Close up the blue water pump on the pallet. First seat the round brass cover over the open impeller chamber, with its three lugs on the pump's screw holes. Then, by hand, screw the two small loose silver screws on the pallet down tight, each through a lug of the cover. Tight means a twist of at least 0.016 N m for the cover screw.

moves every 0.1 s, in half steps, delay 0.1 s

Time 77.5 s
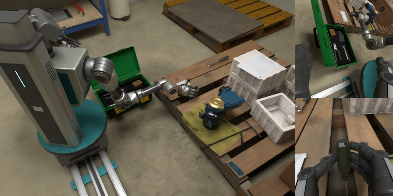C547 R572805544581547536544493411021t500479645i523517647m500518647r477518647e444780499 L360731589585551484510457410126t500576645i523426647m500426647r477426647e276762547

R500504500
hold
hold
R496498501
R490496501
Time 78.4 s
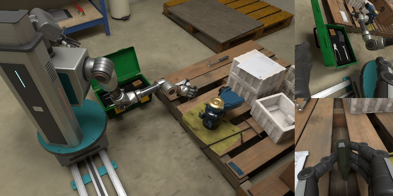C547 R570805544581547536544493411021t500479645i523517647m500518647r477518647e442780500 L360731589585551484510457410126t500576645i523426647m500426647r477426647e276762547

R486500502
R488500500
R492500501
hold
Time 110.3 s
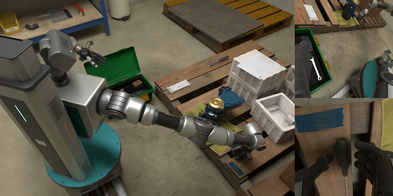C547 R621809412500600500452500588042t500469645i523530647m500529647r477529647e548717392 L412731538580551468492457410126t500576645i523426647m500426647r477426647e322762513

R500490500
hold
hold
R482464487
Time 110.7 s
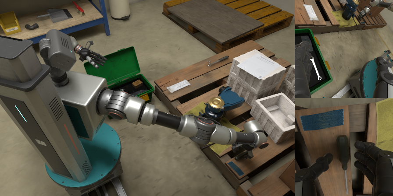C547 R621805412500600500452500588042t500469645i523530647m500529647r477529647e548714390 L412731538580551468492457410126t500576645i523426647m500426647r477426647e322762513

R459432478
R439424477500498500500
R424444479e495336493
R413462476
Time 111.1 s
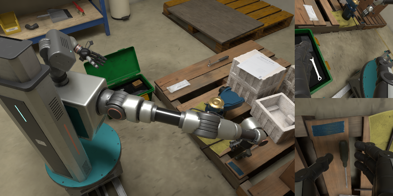C547 R611793409501600499451501587042t500469645i523530647m500529647r477529647e549681382 L412731538580551468492457410126t500576645i523426647m500426647r477426647e322762513

R407476475502502502500
R402486476
R402490478
R404490480
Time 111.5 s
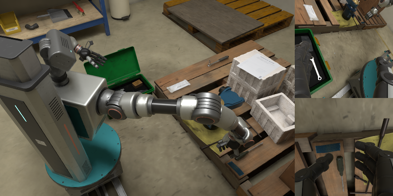C547 R594788404501600500452500588042t500469645i523530647m500529647r477529647e545666381 L412731538580551468492457410126t500576645i523426647m500426647r477426647e322762513

R404492480
R404490480
R404490482
R404490482
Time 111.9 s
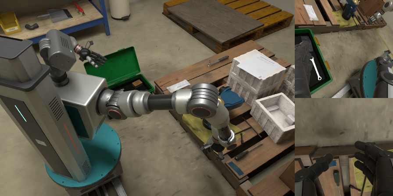C547 R572786400501600500452500588042t500469645i523530647m500529647r477529647e540653379 L412731538580551468492457410126t500576645i523426647m500426647r477426647e322762513

R404492482
R405492483
R411492484
R445494490
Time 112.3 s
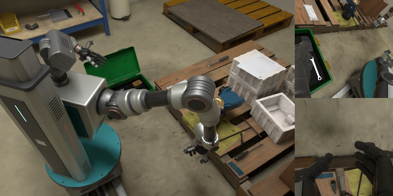C547 R551784396501600500452500588042t500469645i523530647m500529647r477529647e536645379 L412731538580551468492457410126t500576645i523426647m500426647r477426647e322762513

hold
R498500500
hold
hold
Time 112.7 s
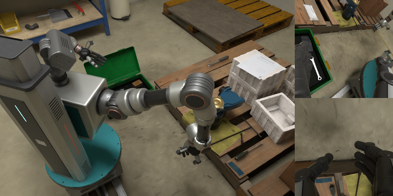C547 R544783395500600500452500588042t500469645i523530647m500529647r477529647e534643380 L412731538580551468492457410126t500576645i523426647m500426647r477426647e322762513

R501504506502502500500
R499512518504504501500
R495524536508508499500
R490534553514512500500
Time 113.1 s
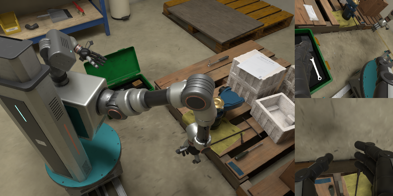C547 R544785398500600502454498589042t500469645i523530647m500529647r477529647e535645380 L412731538580551468492457410126t500576645i523426647m500426647r477426647e322762513

R488542571520516499500
R484550589524522499500
R478554602526528502500
R472554613528534502500
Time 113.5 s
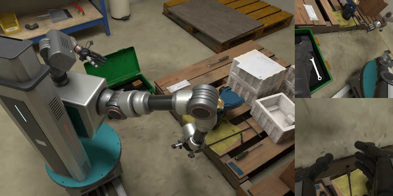C547 R541795415501598518467484593042t500469645i523530647m500529647r477529647e541656379 L412731538580551468492457410126t500576645i523426647m500426647r477426647e322762513

R465554622532540504500e530604500
R458550627531546506500
R454546629531552510500
R450540624530558514500
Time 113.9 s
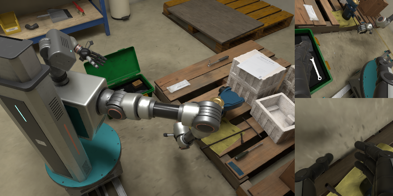C547 R532807445507592540504460592042t500469645i523530647m500529647r477529647e548685379 L412731538580551468492457410126t500576645i523426647m500426647r477426647e322762513

R445536619528562518500
R440530611524564519500
R438526598519564523500e475642517
R435522586513566526500e464640515
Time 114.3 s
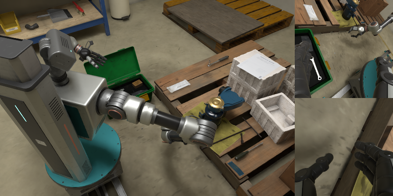C547 R521813467514586550545450574042t500469645i523530647m500529647r477529647e547707381 L412731538580551468492457410126t500576645i523426647m500426647r477426647e322762513

R431520571508566529500e453634520
R427516560504562529500e446626523
R425514548500558530500e438618526
R426510538496554530500e434606525
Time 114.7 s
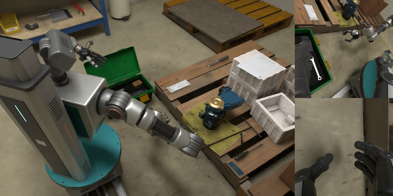C547 R506818482517587546583462541042t500469645i523530647m500529647r477529647e538736385 L412731538580551468492457410126t500576645i523426647m500426647r477426647e322762513

R427508528492550529500e432594525
R428504520490544527500e434580525
R431500515490536525500e438568524
R438498511491530523500e442556522
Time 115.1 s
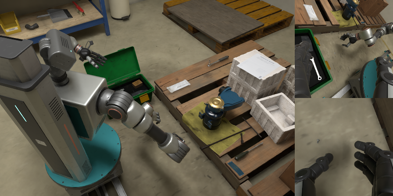C547 R490819487512593535598484509042t500469645i523530647m500529647r477529647e523757391 L412731538580551468492457410126t500576645i523426647m500426647r477426647e322762513

R448498509489524519500e449544519
R459496506492520515500e457534516
R469496504494514511500e468524512
R480498501495508507500
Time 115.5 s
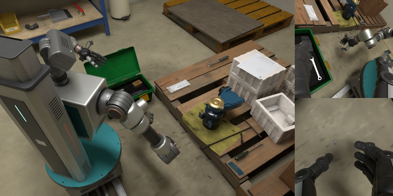C547 R480819489504596528600498492042t500469645i523530647m500529647r477529647e512767395 L412731538580551468492457410126t500576645i523426647m500426647r477426647e322762513

R490498501497504504500
hold
R500500500
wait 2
Rt500498501i500503500m500502501r500504501
Rt500487503i500521503m500513503r500517502
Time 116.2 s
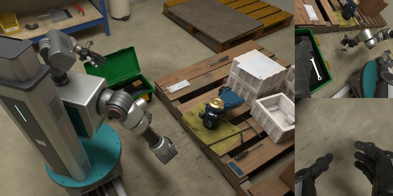C547 R478818489503597526599500489042t500469645i523530647m500529647r477529647e510769396 L412731538580551468492457410126t500576645i523426647m500426647r477426647e322762513

Rt500475504i500548497m500528503r500542500
Rt500463500i500560486m500534500r500561487
Rt500468498i500549480m500531497r500554481
Rm500520496
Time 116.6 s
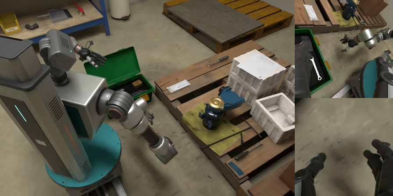C547 R478818489503597526599500489089t500448649i523574646m500554650r477570648e510769396 L412731538580551468492457410126t500576645i523426647m500426647r477426647e322762513

Rt500488497i500512491r500514490
Rt500492497
Rt500496498
R497514504496500501500t500504499i500502499m500495500
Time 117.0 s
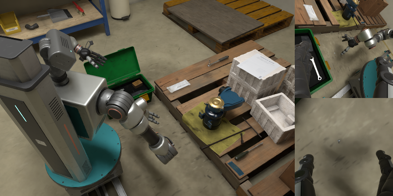C547 R478818489503597526599500489126t500425646i523601630m500574647r477602629e510769396 L412731538580551468492457410126t500576645i523426647m500426647r477426647e322762513

R494538513490502503500t500511500m500489500
R489554519484502502500t500511500m500488500
R487558518482502501500t500510499m500489499
R489558519479504503500t500507499m500489499
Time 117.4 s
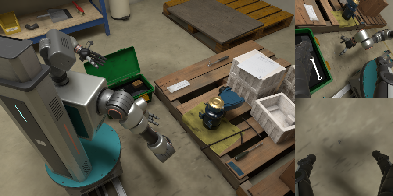C547 R476827492502599517599500488109t500435646i523603629m500562647r477602629e505772404 L412731538580551468492457410126t500576645i523426647m500426647r477426647e322762513

R489558521479504503500t500506499m500489500
R489556519484504502500t500506500m500487500e477512549
R492550517486504500500t500507500m500487496
R494536511490502501500t500508500m500488491
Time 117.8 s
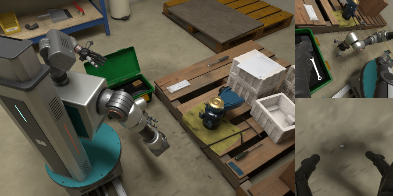C547 R474839495500600504599500486090t500442645i523603629m500549646r477602629e500775412 L412731538580551468492457410126t500576645i523426647m500426647r477426647e322762513

R497514506t500509500m500487485
Rt500509499m500489488
Rt500509495m500490493
Rt500510492m500490498
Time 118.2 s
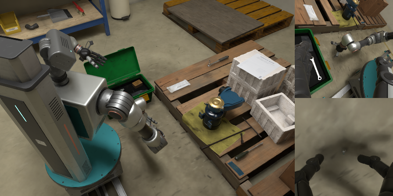C547 R473843496500600499599500485061t500452645i523603629m500530631r477602629e498776416 L412731538580551468492457410126t500576645i523426647m500426647r477426647e322762513

Rt500509490m500488500
Rt500511488m500495500
Rt500511491m500495500
Rt500509495
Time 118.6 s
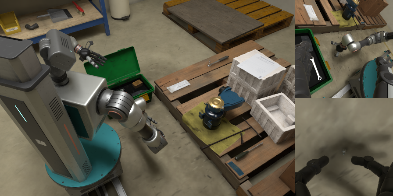C547 R473843496500600500599500485037t500466632i523603629m500520631r477602629e498776416 L412731538580551468492457410126t500576645i523426647m500426647r477426647e322762513

Rt500507498
Rt500505500
Rt500507500
hold
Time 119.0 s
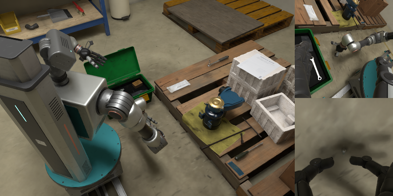C547 R473843496500600500599500485027t500474629i523603629m500518631r477602629e498776416 L412731538580551468492457410126t500576645i523426647m500426647r477426647e322762513

Rt500505500
R500504500t500500499m500498499
R500518498500508498500t500501500m500499500
R502534498501514496500t500501499m500498499
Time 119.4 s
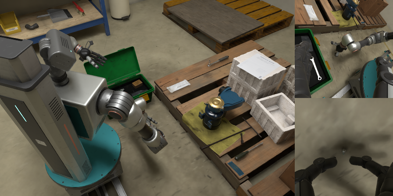C547 R473843496500600500599500485021t500479629i523603629m500517631r477602629e498776416 L412731538580551468492457410126t500576645i523426647m500426647r477426647e322762513

R502538498501514496500t500504498i500497502m500494497r500498502
R502534498500510498500t500502500i500499500m500501500r500500499
R500524500i500501499
R500518500r500502498
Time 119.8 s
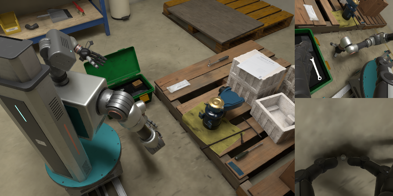C547 R474851496502600499597498475016t500481628i523600631m500514629r477601631e494777416 L412731538580551468492457410126t500576645i523426647m500426647r477426647e322762513

R500510500m500502501r500502498
hold
hold
R500502500
R500504500t500500501
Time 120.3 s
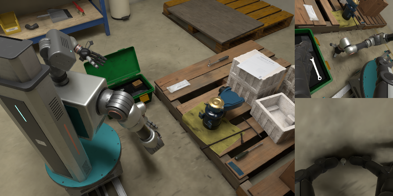C547 R474853496502600500597498475019t500481628i523603629m500517630r477599633e493778416 L412731538580551468492457410126t500576645i523426647m500426647r477426647e322762513

hold
Rr500504497
Rr500504496
Rr500504496
Rr500502498
R500500498t500500502
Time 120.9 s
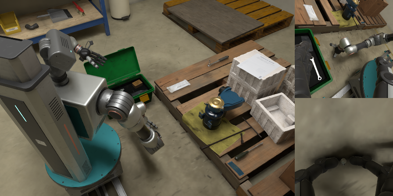C547 R474853496502600500597498475019t500481628i523603629m500518630r477602630e493778416 L412731538580551468492457410126t500576645i523426647m500426647r477426647e322762513

R500498498
R501500496
hold
R500504498
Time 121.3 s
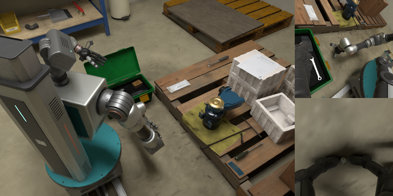C547 R474853496502600500597498475019t500481630i523603629m500518631r477603629e493778415 L412731538580551468492457410126t500576645i523426647m500426647r477426647e322762513

R500506498t500499500
R500506498
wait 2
Rt500502501m500497500
Rt500504500m500495500
Rm500495500
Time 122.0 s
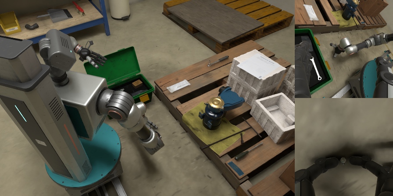C547 R473853496502600500597498475016t500482629i523603629m500515631r477603629e493778415 L412731538580551468492457410126t500576645i523426647m500426647r477426647e322762513

Rt500504500m500495500
Rm500495500
Rt500503501m500495500
Rt500499500m500499499
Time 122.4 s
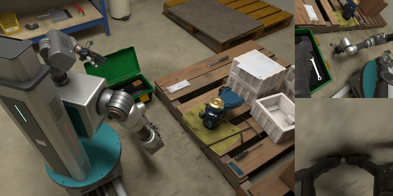C547 R473853496502600500597498475009t500484628i523603629m500511631r477603629e493778415 L412731538580551468492457410126t500576645i523426647m500426647r477426647e322762513

Rt500501499i500498502m500497498r500498502
Ri500494505m500496497r500494505
Rt500502499i500494505r500494505
Rt500503499i500494505r500494505
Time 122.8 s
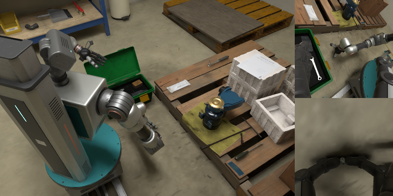C547 R473853496502600500597498475007t500484628i523599632m500509630r477599632e493778415 L412731538580551468492457410126t500576645i523426647m500426647r477426647e322762513

Ri500494505r500494505
R500500500i500494505r500494505
R498498500i500494505m500496499r500494505
R498492500r500494505
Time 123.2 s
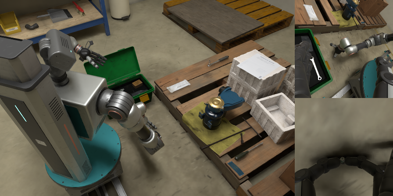C547 R474853495503600499597497475007t500485628i523596635m500509630r477597634e493778415 L412731538580551468492457410126t500576645i523426647m500426647r477426647e322762513

R498488500t500503499
R500484500r500497502
R500480500m500496498e510496499
R500478500t500503499r500499501e512494500
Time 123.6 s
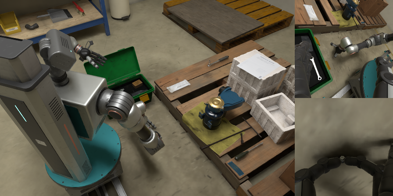C547 R473850495502600500597498475005t500486628i523592638m500509630r477591639e494778415 L412731538580551468492457410126t500576645i523426647m500426647r477426647e322762513

R500476502r500498501
R500484502
hold
Rr500498501
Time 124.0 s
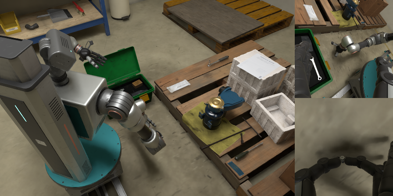C547 R473846495502600500597498475005t500486628i523592638m500509630r477588640e496777415 L412731538580551468492457410126t500576645i523426647m500426647r477426647e322762513

Rr500497502
hold
Re469514492
Re438524483
Re424526483
Re419522487
